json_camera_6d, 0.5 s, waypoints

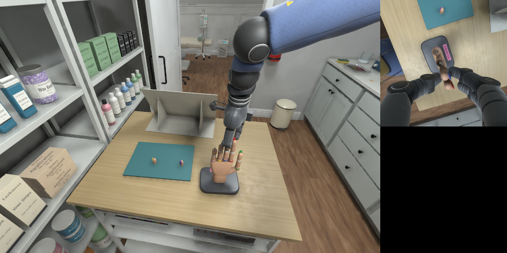R 145 55 640, 2 72 69, 44 -63 64, 20, tips 0 -14 175, 15 17 178, -15 39 178. Camera 1569, 0 -79 -61
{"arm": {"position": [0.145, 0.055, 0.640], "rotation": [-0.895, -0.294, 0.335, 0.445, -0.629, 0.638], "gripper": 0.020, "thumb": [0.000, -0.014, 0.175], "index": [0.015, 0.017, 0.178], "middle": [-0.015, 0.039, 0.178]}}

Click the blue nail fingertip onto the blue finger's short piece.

{"arm": {"position": [0.146, 0.053, 0.638], "rotation": [-0.896, -0.291, 0.336, 0.444, -0.629, 0.638], "gripper": 0.005, "thumb": [0.000, -0.006, 0.172], "index": [0.015, 0.002, 0.172], "middle": [-0.015, 0.040, 0.178]}}
